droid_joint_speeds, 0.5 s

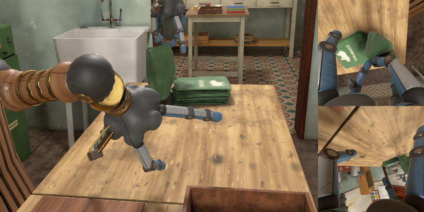R joints 25 6 16 100 49 -110 -112, 562 -371 130, 35 66 -67, -9 73 67, 119, tips 0 -69 179, 145 0 159, 0 69 179, -146 0 157. L joints 63 65 -99 115 63 -93 79, 583 271 214, 0 0 -100, -90 -43 0, 0, tips 0 14 178, 116 0 177, 4 -5 173, -116 0 177. Torso joints 514. Camera 611 -1205 500, -5 94 -34, 100 4 -3

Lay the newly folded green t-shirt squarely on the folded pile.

[0.00, 0.00, 0.00, 0.00, 0.00, 0.00, 0.00, 0.39, 0.000, 0.000, 0.000, 0.000, 0.000, 0.000, 0.000, 0.000, 0.000, 0.000, 0.000, 0.000, -0.12, 0.03, 0.07, -0.18, 0.04, 0.02, -0.15, 1.00, 0.000, 0.000, 0.000, 0.000, 0.000, 0.000, 0.000, 0.000, 0.000, 0.000, 0.000, 0.000, 0.000]
